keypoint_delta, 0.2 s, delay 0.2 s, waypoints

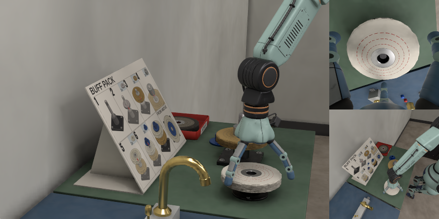R 222 523 1270, -1 100 0, 26 0 -97, 142, tips 0 -94 139, 81 47 139, -81 47 140. Base. Camera 580, 0 27 96, 100 -1 0

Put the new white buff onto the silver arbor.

R500502501499499500498499500t500513507i489494507m511494507 B501499500
